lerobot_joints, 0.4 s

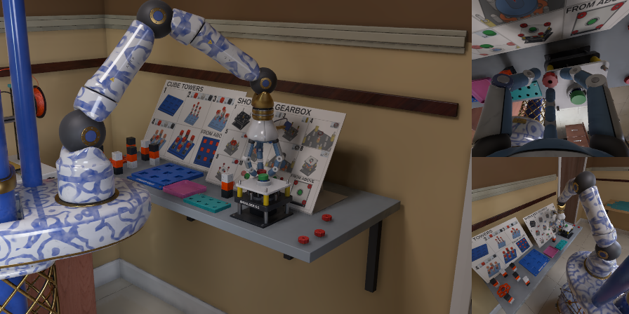R joints -12 32 -24 97 16 54 91, 538 -44 111, 0 0 -100, -32 -95 0, 37, tips 0 -26 146, 23 13 146, -23 14 146. Torso joints 498. Base. Camera -137 -1352 583, 40 87 -28, 91 -41 0
{"j1.pos": -12.2, "j2.pos": 32.1, "j3.pos": -23.6, "j4.pos": 97.4, "j5.pos": 15.5, "j6.pos": 53.6, "j7.pos": 91.2, "grip.pos": 26, "thumb_x.pos": 0.0, "thumb_y.pos": -26.4, "thumb_z.pos": 146.3, "index_x.pos": 22.8, "index_y.pos": 13.2, "index_z.pos": 146.1, "middle_x.pos": -23.4, "middle_y.pos": 13.8, "middle_z.pos": 146.1, "t1.pos": 497.8, "forward.pos": 0.0, "left.pos": 0.0, "turn_left.pos": 0.0}

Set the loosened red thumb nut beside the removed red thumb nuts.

{"j1.pos": -20.2, "j2.pos": 34.5, "j3.pos": -34.9, "j4.pos": 97.5, "j5.pos": 23.4, "j6.pos": 55.1, "j7.pos": 134.1, "grip.pos": 24, "thumb_x.pos": 0.0, "thumb_y.pos": -24.9, "thumb_z.pos": 146.3, "index_x.pos": 21.3, "index_y.pos": 12.2, "index_z.pos": 146.1, "middle_x.pos": -21.9, "middle_y.pos": 12.8, "middle_z.pos": 146.1, "t1.pos": 497.8, "forward.pos": 0.0, "left.pos": 0.0, "turn_left.pos": 0.0}
